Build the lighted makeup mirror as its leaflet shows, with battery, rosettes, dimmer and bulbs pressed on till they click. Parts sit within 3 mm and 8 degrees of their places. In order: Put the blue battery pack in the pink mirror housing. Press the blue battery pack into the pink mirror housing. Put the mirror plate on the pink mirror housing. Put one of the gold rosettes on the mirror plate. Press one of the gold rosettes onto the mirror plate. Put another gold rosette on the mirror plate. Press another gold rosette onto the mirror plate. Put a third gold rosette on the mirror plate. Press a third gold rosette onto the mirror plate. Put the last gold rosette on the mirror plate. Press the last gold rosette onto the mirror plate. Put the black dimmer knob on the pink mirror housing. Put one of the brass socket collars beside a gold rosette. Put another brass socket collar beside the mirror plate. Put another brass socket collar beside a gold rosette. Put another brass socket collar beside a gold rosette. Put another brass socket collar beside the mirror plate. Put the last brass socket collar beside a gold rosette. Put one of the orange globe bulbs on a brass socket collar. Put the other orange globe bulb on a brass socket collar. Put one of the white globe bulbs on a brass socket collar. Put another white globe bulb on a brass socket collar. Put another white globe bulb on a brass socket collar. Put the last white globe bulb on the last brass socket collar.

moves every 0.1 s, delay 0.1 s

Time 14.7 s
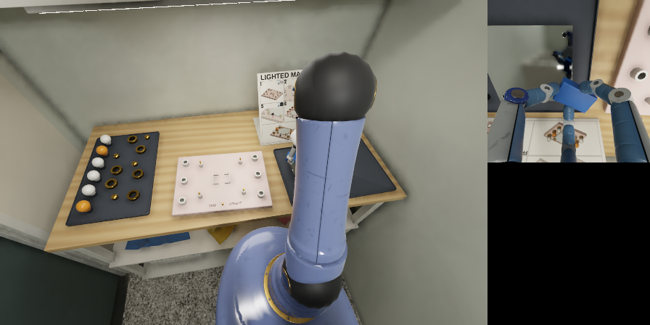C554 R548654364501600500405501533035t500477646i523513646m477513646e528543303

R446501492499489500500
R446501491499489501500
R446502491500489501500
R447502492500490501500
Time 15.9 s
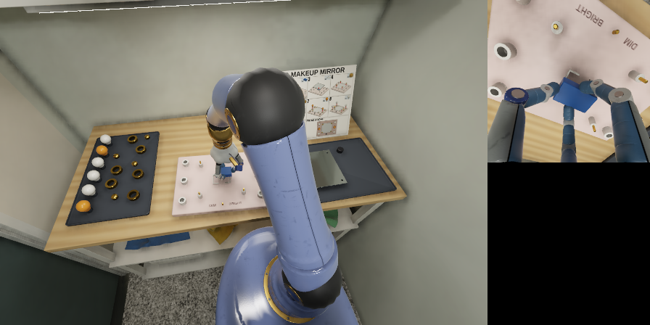C554 R483661355502600499400502492035t500477645i523513646m477513646e506544298

R498511500
hold
hold
Rt500521490i470486483m530485482
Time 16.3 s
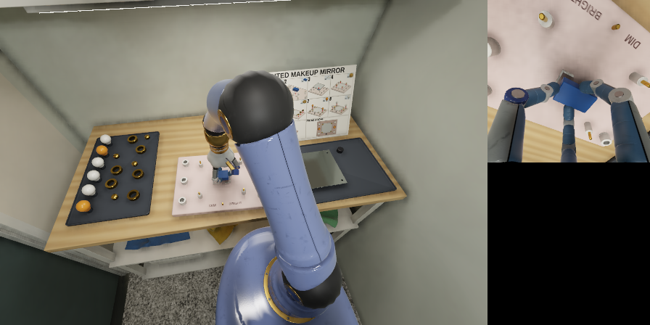C554 R481665354501600499400501491035t500477645i523513646m477513646e503547300

hold
hold
R501503500
R502505500501500501500
R502504500
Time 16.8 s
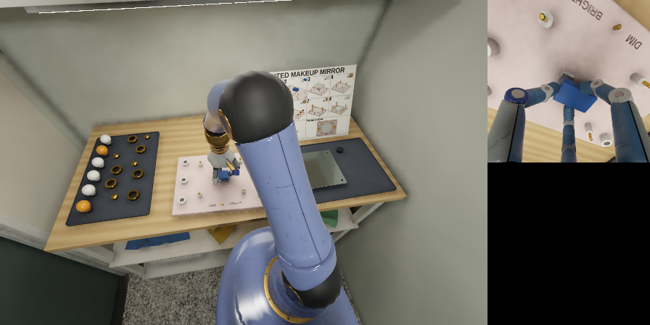C554 R482666355501600499400501491035t500477646i523513646m477513646e504547300

hold
hold
hold
R500501499
R500502499500499501500
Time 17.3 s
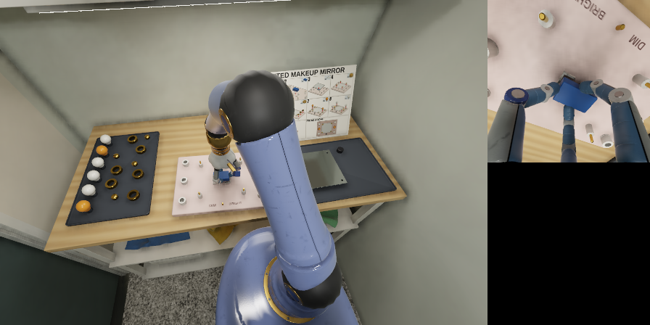C554 R482667355500600500400500491035t500477646i523513646m477513646e504547301

R500503500
R500504500500500500500
R500505500
R500506500
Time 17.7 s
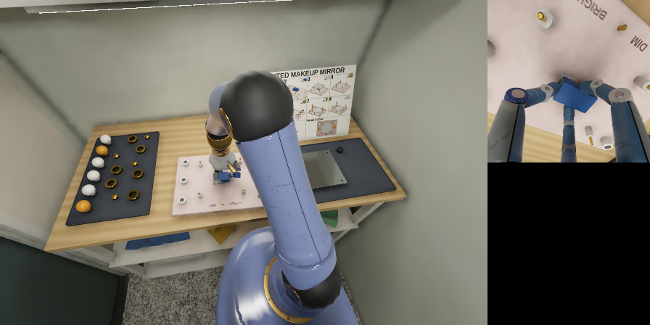C554 R482668354499600500400499490034t500477646i523513646m477513646e504547301

R500507500
R500507500
hold
hold
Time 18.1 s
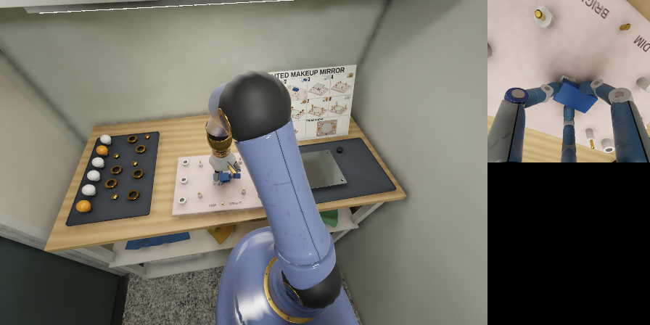C554 R482669355499600500400499490034t500477645i523513646m477513646e503548302

R500504500t500515493i476489488m524489488
Rt500505498i491496497m509496497
Rt500499500i500500501m500500501
Rt500499500i501500500m499500500
Rt500498500i501501500m499501500
Rt500498500i501501499m499501499
Rt500492501i504503500m496503500
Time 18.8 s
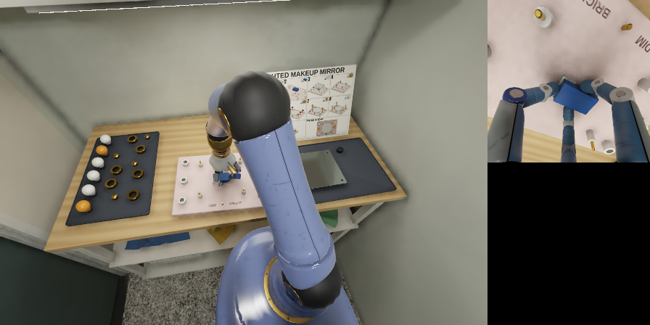C554 R482670354499600500400499490039t500475645i525514646m475514646e503548302

Rt500485501i510507500m490506500
Rt500484501i508505500m492505500
Rt500492500i505503500m495503500
R500498500t500499500
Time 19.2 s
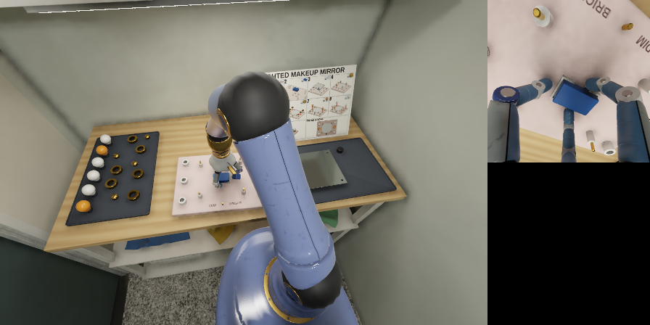C554 R482670354500600500400500490060t500462646i532519646m467519646e503548302

R500487500
R498477500
R489481499
R480492498
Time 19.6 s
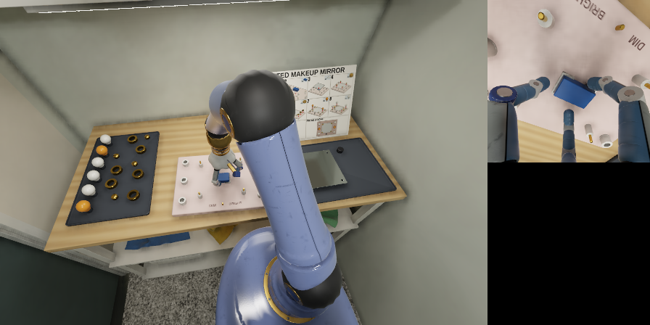C554 R481665354499600500400499490062t500461646i534520646m466520646e504546300

R474499497
R475502497
R485506498
R495510499
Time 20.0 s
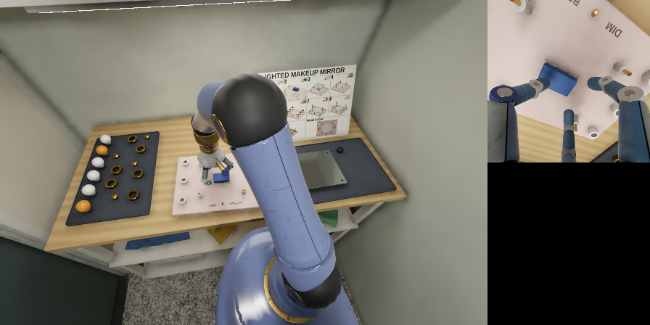C554 R472664354500600500400500490062t500461646i534520646m466520646e501547299

R500510500e494504503
R500508500
R500507500t500500501
hold
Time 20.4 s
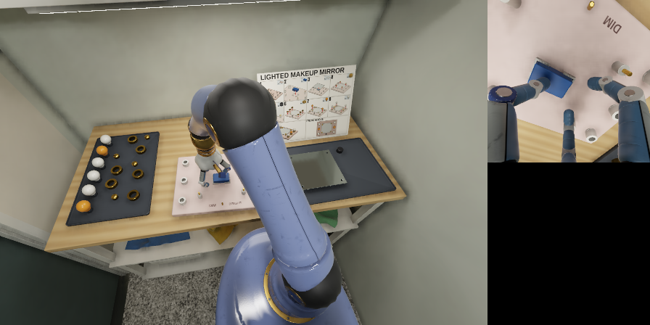C554 R470667354500600500400500490062t500461645i534520646m466520646e498549300

hold
R499506500t500499502
R499505500t500494502i503502500m497502500
R499497500t500487502i508504500m492505500
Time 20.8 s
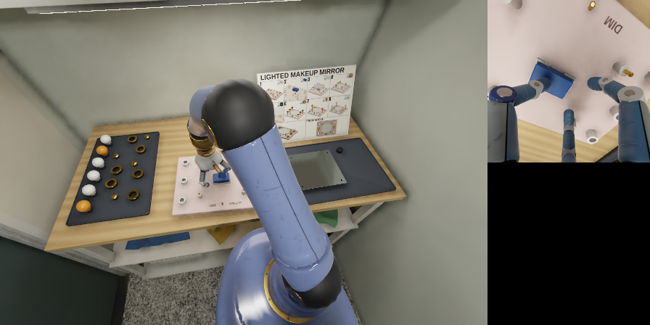C554 R471667354501600500400501491061t500462645i534520646m466520646e498549300

R501490500t500479501i513507500m488507500
R510488503t500478500i515508501m485508501
R520490506t500484499i516509500m484509500
R533492510t500489499i513508500m486508500
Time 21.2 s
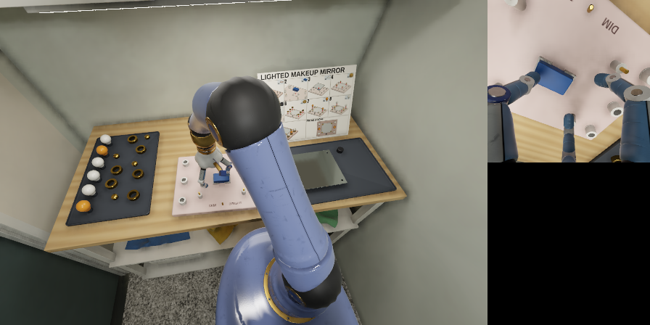C554 R472663354500600500400500490092t500442647i545526647m455526647e500547299

R545491513t500495500
R551491515t500498500
R554493516i502501500
R555495516
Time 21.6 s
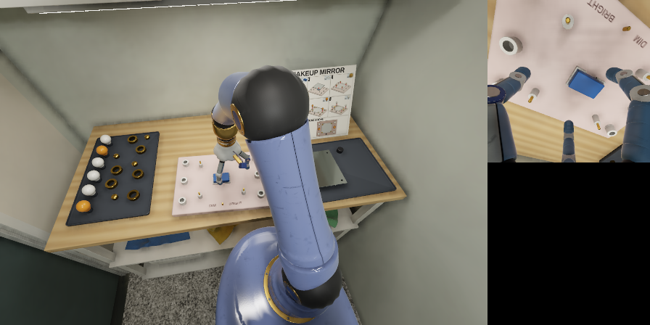C554 R489660359499600500400499490119t500432647i558534647m441534647e509544300

R555498516e516500507
R556500516
R555501517
R555503516
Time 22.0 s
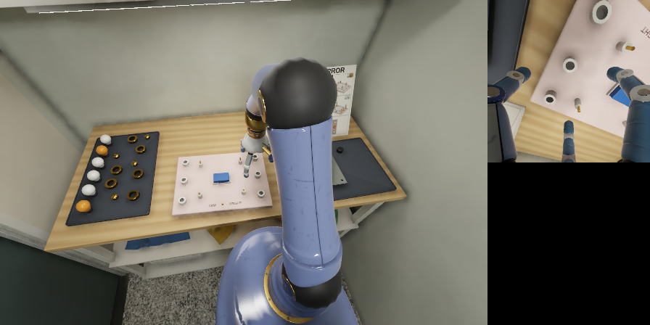C554 R513659365499600500400499490120t500432647i559534647m441534647e517544303

R555506516
R552508515
R549509515
R539507512
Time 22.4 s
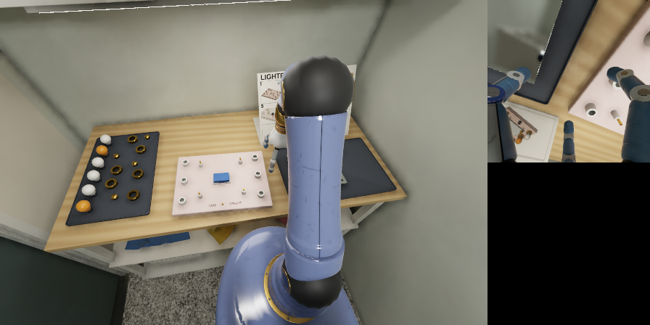C554 R536661372499600499400499490120t500432647i559534647m441534647e526547310

R527505508
R513503503
R504501501
hold
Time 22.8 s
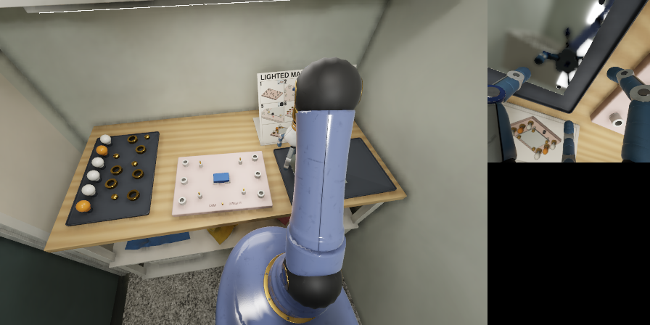C554 R548663375499600499400499490120t500432647i559534647m441534647e531550314

hold
B497501500
B488504500
R500499499 B475509500
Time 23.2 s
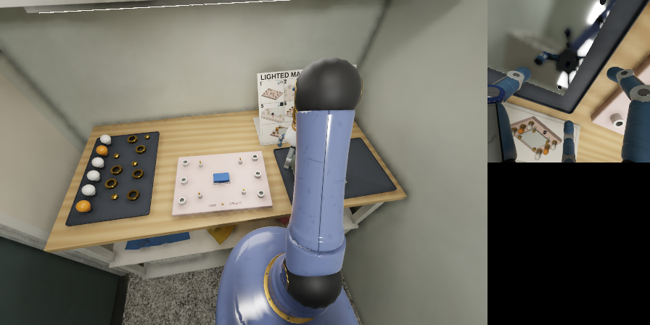C554 R548664375499600499400499490120t500432647i559534647m441534647e531550314

B464513500
B456516500
B451517500
B451517500
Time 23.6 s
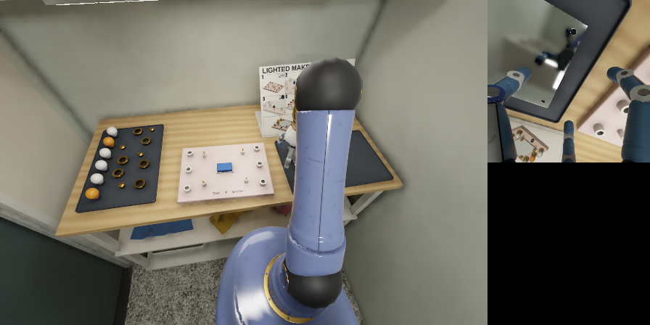C554 R548663375499600499400499490120t500432647i559534647m441534647e531550314

B456516500
B464513500
B475509500
hold
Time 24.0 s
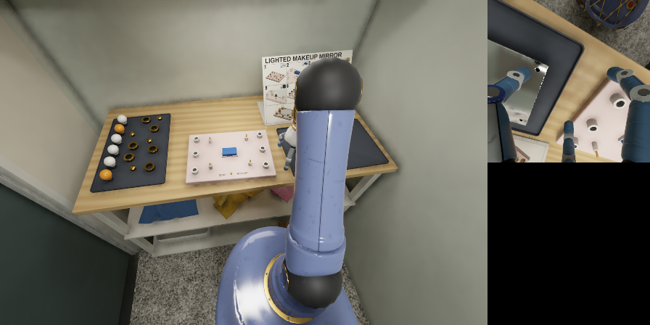C554 R548663376499600500400499490120t500432647i559534647m441534647e531550315

hold
hold
hold
hold
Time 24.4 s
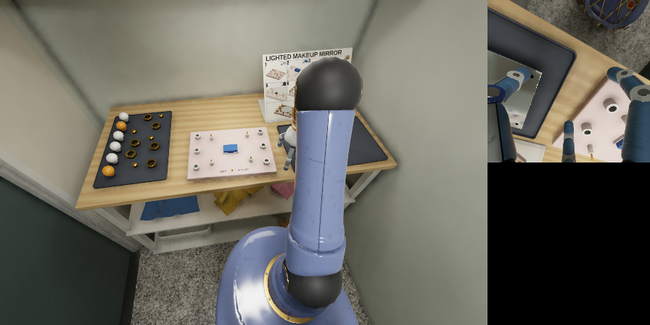C554 R548664375499600499400499490120t500432647i559534647m441534647e531550314

hold
R504497501501507502500
R508493502502514504500
R510491502503517505500
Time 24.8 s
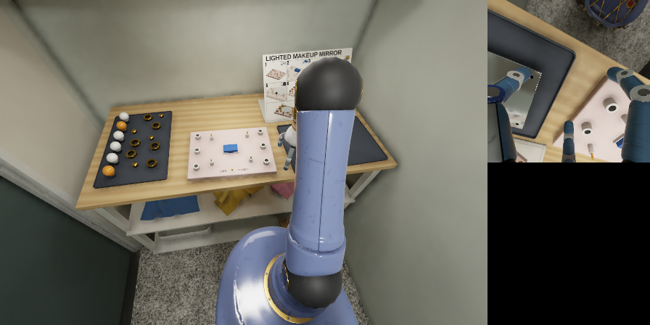C554 R549663375498600500400498494120t500432647i559534647m441534647e531550314

R510491503503518505500
R510491503503519506500
R511491503503520507500
R511492502502522508500
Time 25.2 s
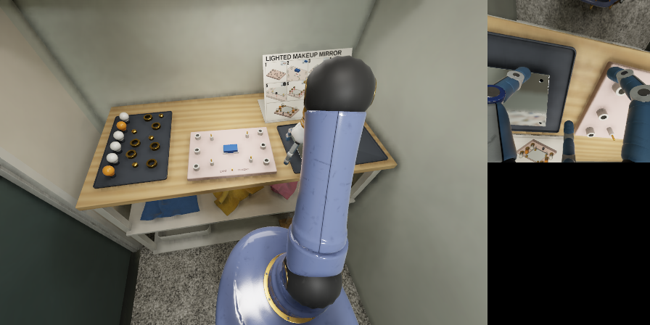C554 R553659377492599506403491520120t500432647i559534647m441534647e534548312

R511492502502523508500
R511493503501523509500
R511493503501523509500
R512493503500524510500
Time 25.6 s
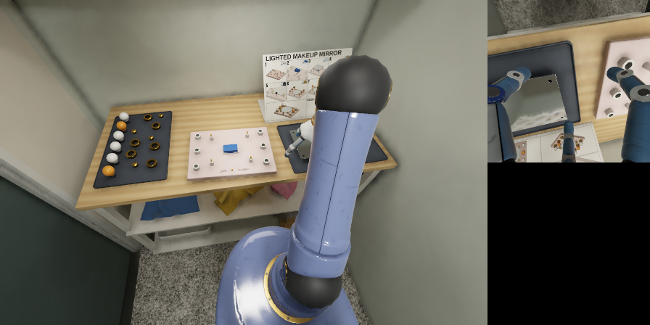C554 R557656378483598513416479551120t500432647i559534647m441534647e538547311

R512493502500525511500
R512494503499525513500
R512495503499525513500
R512495503498525514500e508503503
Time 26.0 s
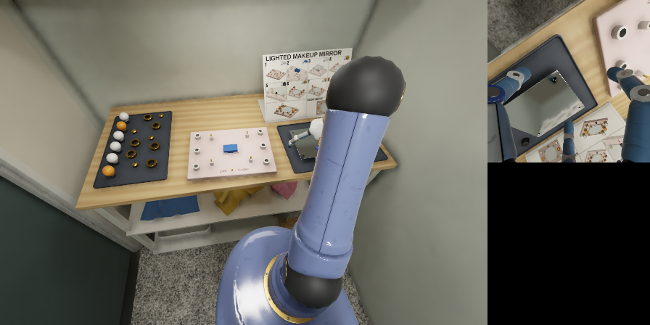C554 R562653380474594520444468577120t500432647i559534647m441534647e542547310

R512495503497526514500
R512497504496526515500
R513498503496525516500
R513497503495525517500
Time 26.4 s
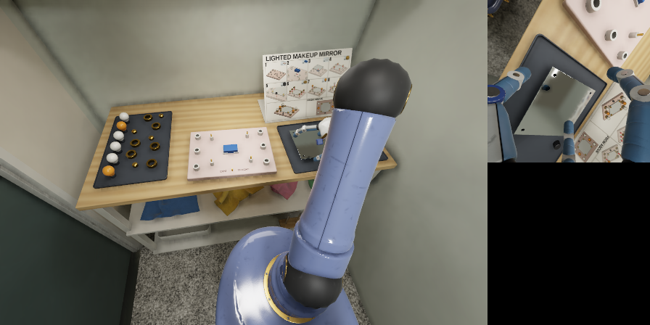C554 R567651381464589528485465592120t500432647i559534647m441534647e546549312

R513498503494525517500
R514499503494524518500
R514500503494524519500
R513500503493523519500
